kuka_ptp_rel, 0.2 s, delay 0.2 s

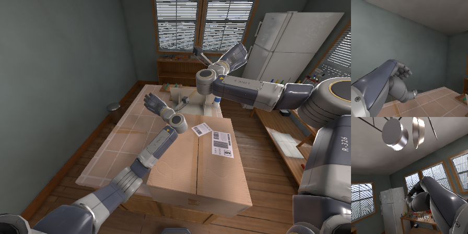R joints 26 108 -97 79 4 -99 137, 686 -245 1541, 92 -34 -20, -11 -71 70, 0, tips 21 45 121, 17 53 124, 7 45 62, -10 43 56, -22 42 51. L joints -10 45 -33 74 -64 -84 109, 672 110 1310, 87 21 -45, -14 -78 -62, 44, tips 14 -17 124, 21 -77 125, 4 -77 125, -12 -78 122, -27 -80 109. Torso joints 803. Base. Head 0 41. Camera 121 1 1671, 75 0 -66, 0 -100 0

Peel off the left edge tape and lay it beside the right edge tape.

L: PTP_REL {A1 -0.43, A2 0.17, A3 -0.02, A4 -0.56, A5 -0.10, A6 -0.21, A7 0.38}
L: GRIP(44.7)
